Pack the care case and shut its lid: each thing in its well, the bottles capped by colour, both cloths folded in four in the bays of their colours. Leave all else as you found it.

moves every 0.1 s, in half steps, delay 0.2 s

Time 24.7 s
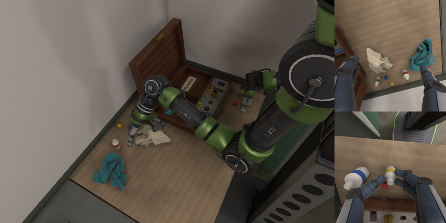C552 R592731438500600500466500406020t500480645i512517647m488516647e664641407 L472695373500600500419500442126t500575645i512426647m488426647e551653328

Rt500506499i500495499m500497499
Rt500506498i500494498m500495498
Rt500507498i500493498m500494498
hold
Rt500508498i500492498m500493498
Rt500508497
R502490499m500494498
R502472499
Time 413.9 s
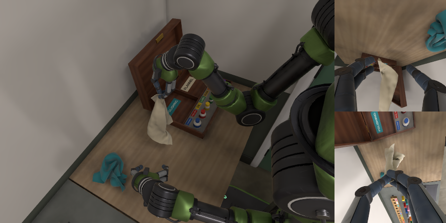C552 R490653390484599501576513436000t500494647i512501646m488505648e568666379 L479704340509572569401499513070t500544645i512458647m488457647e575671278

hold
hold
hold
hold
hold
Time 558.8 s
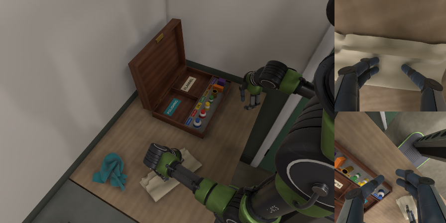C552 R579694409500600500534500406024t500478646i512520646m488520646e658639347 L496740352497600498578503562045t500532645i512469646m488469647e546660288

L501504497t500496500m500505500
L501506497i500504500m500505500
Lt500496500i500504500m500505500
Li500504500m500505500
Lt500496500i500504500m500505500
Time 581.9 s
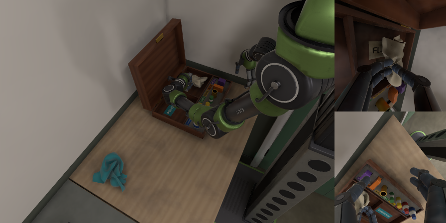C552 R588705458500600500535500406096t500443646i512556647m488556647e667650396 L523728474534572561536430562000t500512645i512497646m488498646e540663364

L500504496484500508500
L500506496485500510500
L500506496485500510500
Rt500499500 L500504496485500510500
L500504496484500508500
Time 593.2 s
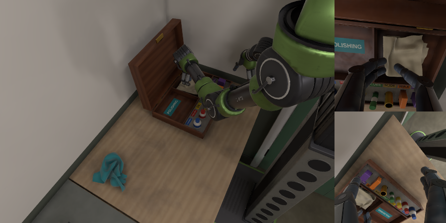C552 R588705458500600500535500406126t500425645i512574646m488574646e667650396 L522723473500600501550499587014t500516645i512484646m488485646e543658378

L538514488t500500501i500501500m500500501
L535518489t500502501m500499501
L528520493
L520518495
L513514496
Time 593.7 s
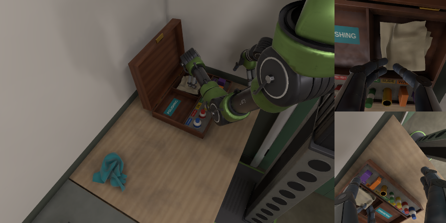C552 R588705458500600500535500406126t500425645i512574646m488574646e667650396 L530726471500600501550499587011t500515645i512486646m488486647e547660374

hold
hold
hold
L501500497
L501504497
L501508497
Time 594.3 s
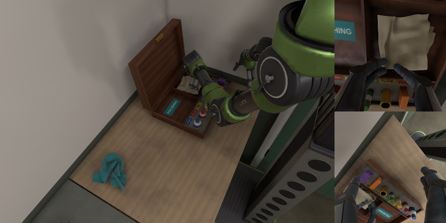C552 R588705458500600500535500406126t500425645i512574646m488574646e667650396 L532729471500600501550499587012t500516646i512486646m488486647e548661373

L501510497
L501512497
L500512500
L500512500
L501514497
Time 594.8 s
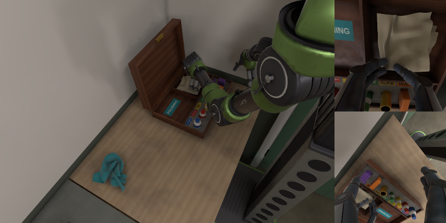C552 R588705458500600500535500406126t500425645i512574646m488574646e667650396 L533731470500600500550500587012t500516646i512486646m488486647e548661373

L501514497
L501512497
L500512500
L502512499
L502512499
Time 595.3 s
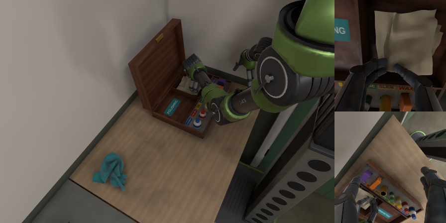C552 R588705458500600500535500406126t500425645i512574646m488574646e667650396 L533734470500600500550500587012t500516646i512486646m488486647e548660374

L501512497
L499512498
hold
hold
L501502497
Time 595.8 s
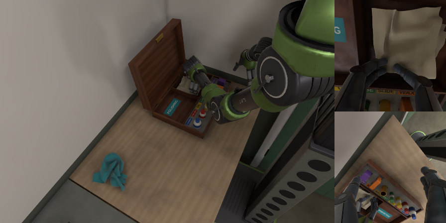C552 R588705458500600500535500406126t500425645i512574646m488574646e667650396 L533737471500600501550499587012t500516646i512486646m488486647e548660375

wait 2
L501494497t500502500i500498500m500498500
L501486497t500504500i500496500m500495500
L502476499t500505500m500494500
L502470499t500502500m500497500
L501460497
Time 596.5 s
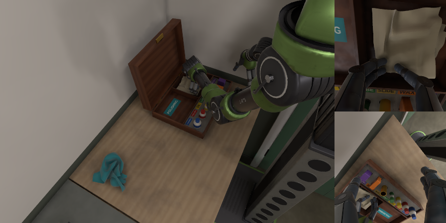C552 R588705458500600500535500406126t500425645i512574646m488574646e667650396 L533737471500600501550499587015t500517645i512485646m488484646e548660375

L498454492m500501500
L493446490
L488440486
L480436483
L478438482
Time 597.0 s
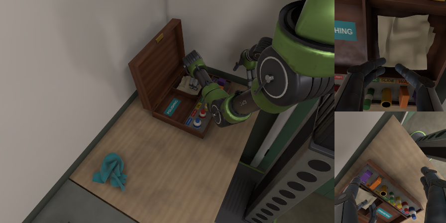C552 R588705458500600500535500406126t500425645i512574646m488574646e667650396 L532727470500600501550499587020t500519645i512483646m488482646e548661373

L484458486
L491478491
hold
hold
hold
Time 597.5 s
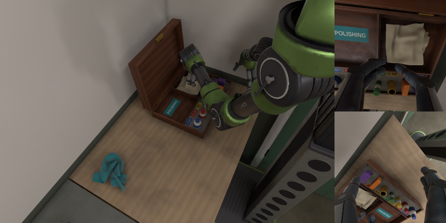C552 R588705458500600500535500406126t500425645i512574646m488574646e667650396 L529717467500600501550499587020t500519645i512482646m488482646e548662370

R501498497
R501490497e500490500 L501490497e500490500
R501474497e500476500 L501476497e500476500
R501456497e500460500 L501456497e500460500
R501442497e500452500 L501442497e500452500
R501436497e500448500 L501436497e500448500
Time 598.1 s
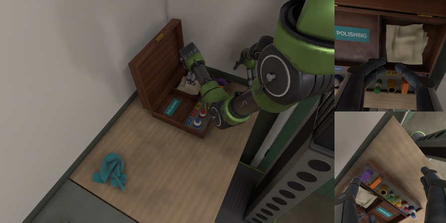C552 R588702458500600500535500406126t500425645i512574646m488574646e667648396 L528715467500600501550499587020t500519645i512482646m488482646e548661370

R501440497e500448500 L501440497e500448500
R501444497e500448500 L501444497e500448500
R501450497e500448500 L502448499e500448500
R501450497e500448500 L502448499e500448500
R501456497e500448500 L501454497e500448500
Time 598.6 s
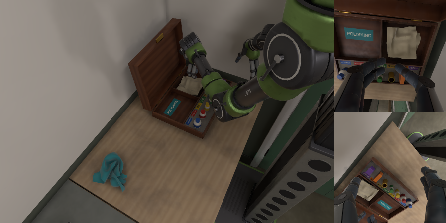C552 R588690458500600500535500406126t500425645i512574646m488574646e667637396 L528702467500600501550499587020t500519645i512482646m488482646e548650370

R501466497e500454500 L501466497e500454500
hold
R501494497
hold
hold
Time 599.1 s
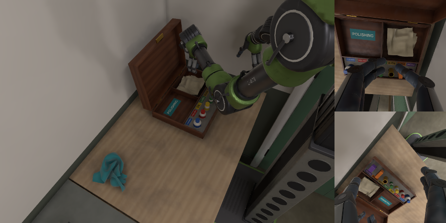C552 R588682458500600500535500406126t500425645i512574646m488574646e667627396 L529695467500600500550500587020t500519645i512482646m488482646e548639370

L501498497
hold
B499503500
B497512500
B494526500
B490540501
B487551501
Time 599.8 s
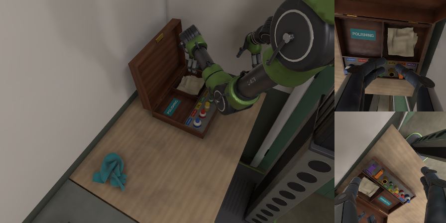C552 R587683457500600500535500406126t500425645i512574646m488574646e667627394 L528695466500600500550500587020t500519645i512482646m488482646e547639368

B486557501
B486559500
B486555500
B488548501
B491537501
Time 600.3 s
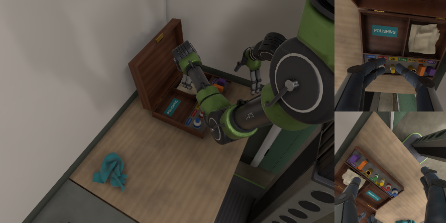C552 R579682428500600501535501406126t500425645i512574646m488574646e660627369 L520695438500600501549499587020t500519645i512482646m488482646e540640341

B494523500
B498509500
hold
hold
hold
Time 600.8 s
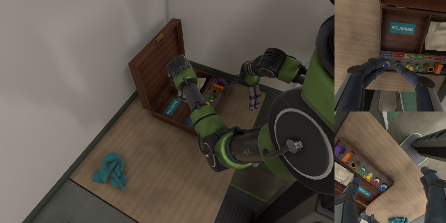C552 R574682411500600501535501406126t500425645i512574646m488574646e654627351 L515695421500600501549499587020t500519645i512482646m488482646e535639325

hold
hold
hold
hold
hold
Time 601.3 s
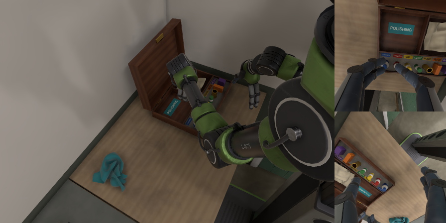C552 R575683414500600500535500406126t500425645i512574646m488574646e655627352 L515695423500600500549500587020t500519645i512482646m488482646e535640325

R500500500t500501500i500499500m500498500 L499500498t500501500i500498500m500499500
R492502488498500505500t500510500i500490500m500490500 L489502483t500509500i500490500m500490500
R480504474497500508500t500513500i500488500m500487500 L474504462500502500500t500513500i500487500m500487500
R469506460496502513500t500512500i500489500m500488500 L458506438500504500500
R459508449495502516500t500512500i500489500m500488500 L445506422
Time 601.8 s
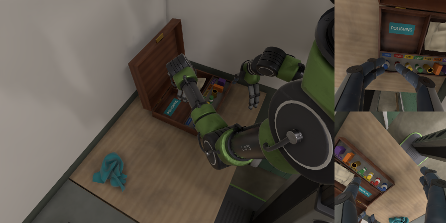C552 R574683413499600500535500406126t500428645i512570647m488570647e655627352 L515695422500600501549500587025t500522646i512480646m488480646e535640325

R454510445492502520500t500512500i500489500m500488500 L439510414500504500500
R452510444493502521500t500512500i500489500m500488500 L437510415500504500500
R451510446493502521500t500512500i500489500m500488500 L437510415498506501500
R452508448493502521500t500512500i500489500m500488500 L437508415498506501500
R454510447492502520500t500512500i500488500m500488500 L437508413
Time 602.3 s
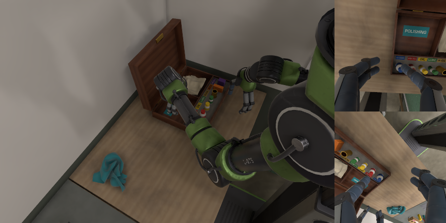C552 R565685403487599496534501406086t500448646i512552647m488550647e662627369 L503697407500600501552499586046t500532646i512469646m488469647e534643315

R453510445492502520500t500512500i500488500m500488500 L437508413500504500500
R454512445492502520500t500505500i500489500m500495500 L437508413500504500500
R453512445493502521500t500505500i500495500m500495500 L438508412500506500500
R453514445493502521500t500502500i500499500m500499500 L439510414498506501500
R454516447493502521500t500506499i500498499m500496499 L439512414498506501500
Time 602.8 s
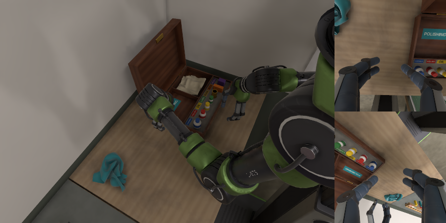C552 R555687393473596491532501405054t500464646i512536647m488535647e661629389 L491699390500600501554499584046t500532646i512469646m488469647e533646306

R452516448493502521500t500502500m500499500 L438516417498506501500
R453516450493502521500t500505499i500495499m500496499 L438520417
R453518450493502521500t500499500i500499500m500500501 L437524419498506501500
R453520450493502521500 L438526421498506501500
R453520450493502521500 L438528421498506501500
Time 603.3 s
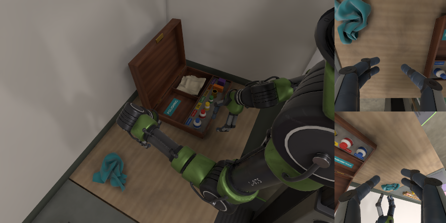C552 R543690381457589487530501405044t500470645i512531646m488531646e652632402 L476702370500600501558499581046t500532646i512469646m488469646e532646301

R451522451493502521500 L438530421500506500500
R451522451493502521500 L438532421500506500500
R452524453493502521500 L441534422500506500500
R452524453495502521500 L439536423498506501500
R453524454494502519500 L438534426498506501500
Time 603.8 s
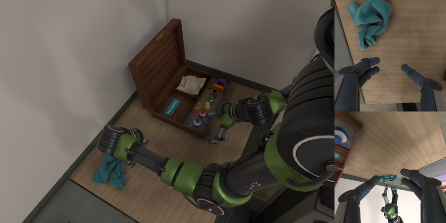C552 R532695370443580483529501404045t500468645i512530646m488532647e642637406 L462709353500600501562499578046t500532646i512469646m488469646e526645298

R454522458494502519500 L443534430498506501500
R459518462495502516500 L449530438
R469514469496502513500 L462524450500504500500
R478510478496502511500 L472516462
R489504487 L485508479
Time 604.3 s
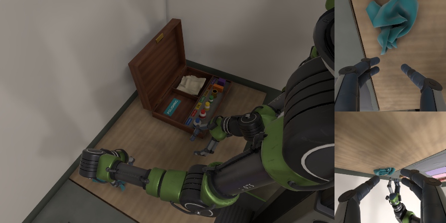C552 R521700361431570481527500404045t500468645i512530646m488532647e632642404 L448717338500600500565499576046t500532646i512469646m488469646e517643297

L496502491498502501500
hold
hold
hold
R502500499
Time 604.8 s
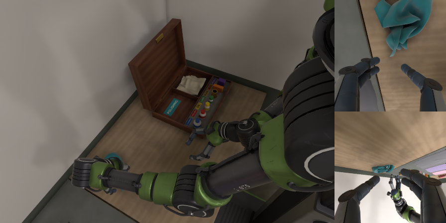C552 R517701358428567481526500403045t500468645i512530646m488532647e629643402 L444719333500600500567500575046t500532646i512469646m488469646e513641297

hold
hold
L503498501
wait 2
L502500499501492497500t500492500i500508500m500508500
L501500497500484496500t500498500i500501500m500501500
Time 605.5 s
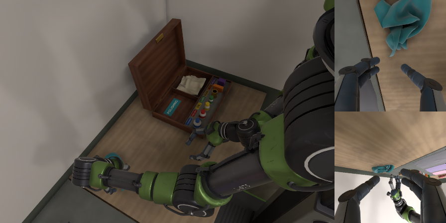C552 R517701358428567481526500403045t500468645i512530646m488532647e629643402 L444719333500600500567500575046t500532646i512469646m488469646e513641297

L499500494500474491500t500494499i500504500m500504500
L500500491499470489500t500495500i500504500m500505500
L502500490498466487500m500505500
L502500490498464487500t500496500i500504500m500505500
L503500492497464486500i500501500m500502500
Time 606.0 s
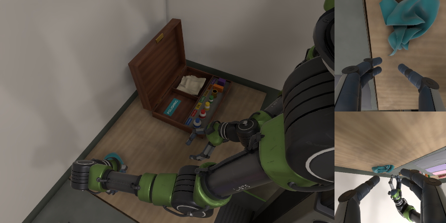C552 R517701358428567481526500403045t500468645i512530646m488532647e629643402 L444719332506600500555497584032t500525645i512475646m488475647e512641296

L501500493497464486500t500495498i500504499m500504499
L502502490498464487500t500499500i500501500m500501500
L502502490498464487500t500497499i500503499m500503499
L504502489498464487500t500502501i500500501m500499501
L502500490498464487500
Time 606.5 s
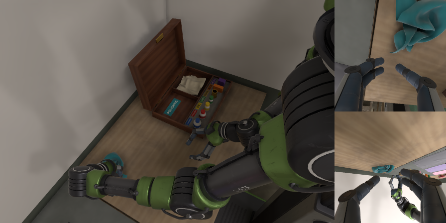C552 R517701358428567481526500403045t500468645i512530646m488532647e629643402 L444719331515599501532494595024t500520644i512479646m488480646e511641295

L502500490498464487500
L503500492498464487500
L503502492498464487500
L502500490500464487500
L502500490500464487500
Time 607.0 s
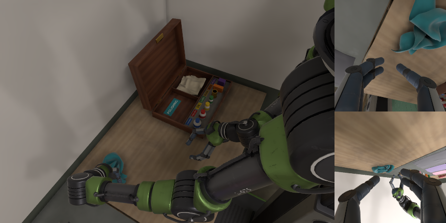C552 R517701358428567481526500403045t500468645i512530646m488532647e629643402 L445720329524597505504494600026t500522645i512479647m488479647e511641294

L502500490498466487500
L502502490497466486500
L502502490498464487500
L502502490500464487500
L503502492501464488500
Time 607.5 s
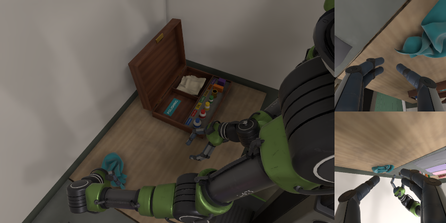C552 R517701358428567481526500403045t500468645i512530646m488532647e629643402 L445720327533594512475496597026t500522645i512479647m488479647e512642292

L501504493503464487500
L502506495505464488500
L501508497509466491500
L502510499510466493500
L502510499510464493500
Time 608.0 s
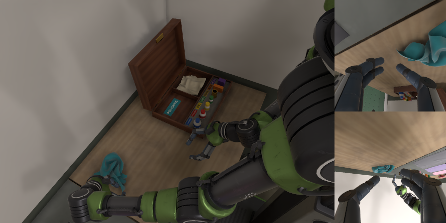C552 R517701358428567481526500403045t500468645i512530646m488532647e629643402 L445721326537590524449498586026t500522645i512479647m488479647e514642290

L502512499510464493500
L502510499512464492500
L501510497512464492500
L501510497511464490500
L504512498511464490500
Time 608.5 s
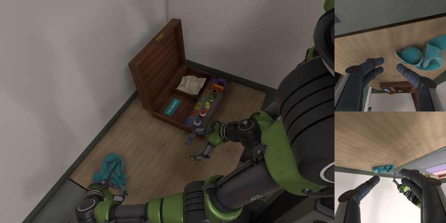C552 R517701358428567481526500403045t500468645i512530646m488532647e629643402 L445724326534585540428496569026t500522645i512479647m488479647e518644288

L502510499510464493500
L502510499510464493500
L502510499510464493500
L503510501512466492500
L503510501510468493500
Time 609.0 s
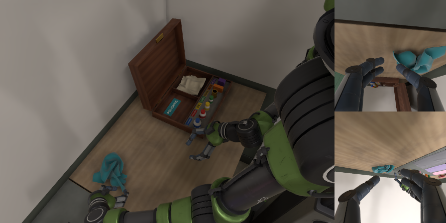C552 R517701358428567481526500403045t500468645i512530646m488532647e629643402 L444726326526579555412497547026t500522645i512479647m488479647e522645287

L504510498508472494500
L502506499506476495500
L502504499505482497500
L503502501504490498500
L502500499
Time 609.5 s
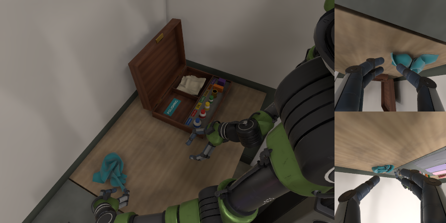C552 R517701358428567481526500403045t500468645i512530646m488532647e629643402 L444728327517574565404500526026t500522645i512479647m488479647e527646286

L502498499
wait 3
L504502503
L504506504
L506510508502502499500
L506510508
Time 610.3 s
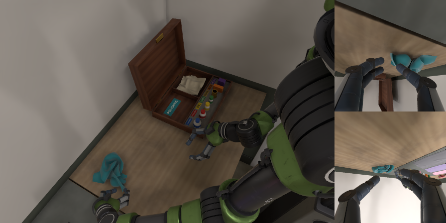C552 R517701358428567481526500403045t500468645i512530646m488532647e629643402 L444729326516573566403500524026t500522645i512479647m488479647e528647286

L506510508502502499500
L505510506503502501500
L506510508
L506510508502502499500
L506510508502502499500
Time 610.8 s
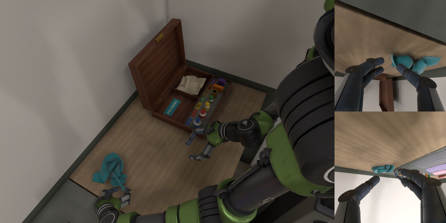C552 R517701358428567481526500403045t500468645i512530646m488532647e629643402 L445731328517572567403500525026t500522645i512479647m488479647e527646287

L504508509
L504508509
L504508509502502499500
L504510509
L504508509
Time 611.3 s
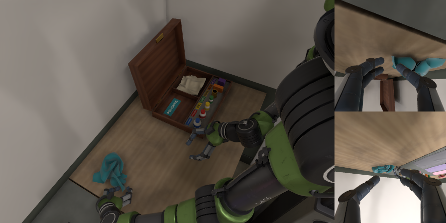C552 R517701358428567481526500403045t500468645i512530646m488532647e629643402 L446733330518571568403500526026t500522645i512479647m488479647e525646287

L505508511
L505506511
L507506510
L504506509
L505508511
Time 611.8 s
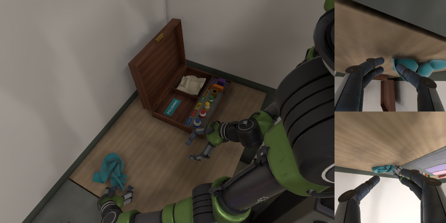C552 R517701358428567481526500403045t500468645i512530646m488532647e629643402 L447736332519571568404500527026t500522645i512479647m488479647e523645287

L504506509501500502500
L504506509
hold
hold
hold
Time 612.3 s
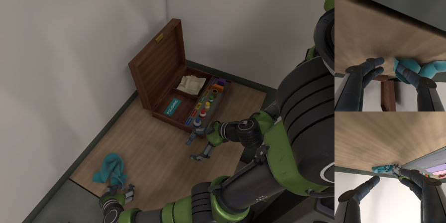C552 R517701358428567481526500403045t500468645i512530646m488532647e629643402 L447737335519571568404500527026t500522645i512479647m488479647e522645288

hold
Li500501500m500502500
Lt500499500
L506500499t500496499i500504499m500504499
L508500498t500496500i500504500m500504500
L508500498t500498499i500502499m500503499
L507500501t500496499i500504499m500505499
L506502504t500499500i500501500m500501500
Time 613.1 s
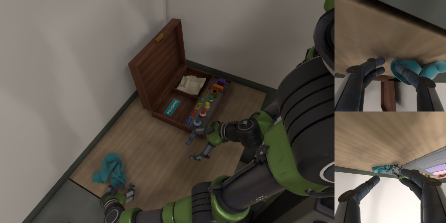C552 R517701358428567481526500403045t500468645i512530646m488532647e629643402 L448738335519571568404500527020t500519645i512482646m488482647e522645288

L504504504t500497500i500503500m500503500
L503504505t500503501i500498500m500499500
Lt500501501i500499500m500499500
Li500499501
hold
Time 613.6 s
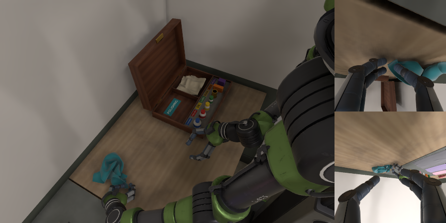C552 R517701358428567481526500403045t500468645i512530646m488532647e629643402 L449739335519571568404500527015t500517645i512484646m488485646e523645288

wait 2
L503496496
L501494493i500499501
L500490491
L501488488
L500486487i500500499
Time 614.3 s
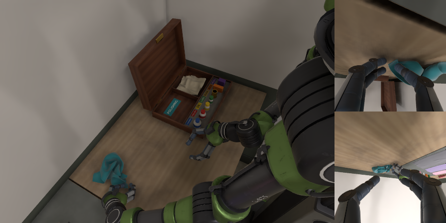C552 R517701358428567481526500403045t500468645i512530646m488532647e629643402 L449738335519571568404500527017t500518645i512484647m488484646e523645288

L500488487
L500492491
hold
hold
hold
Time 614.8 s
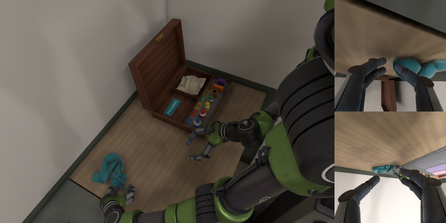C552 R517701358428567481526500403045t500468645i512530646m488532647e629643402 L448736333519571568404500527017t500518645i512483646m488484646e525646287

L500500500t500499500
L496502502t500495498i500503499m500503499
L495504503t500499500i500500501m500500501
L496508504t500497499i500502500m500502500
L498510505t500500501
L500510504t500499500
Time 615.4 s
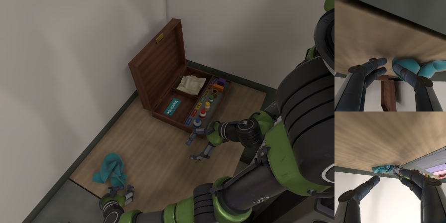C552 R517701358428567481526500403045t500468645i512530646m488532647e629643402 L448736333519571568404499527013t500515645i512484646m488485646e523645287

Lt500496499i500504499m500504499
L503504501t500499500i500501500m500501500
Lt500497499i500502499m500503499
Lt500502501i500500501m500499501
hold
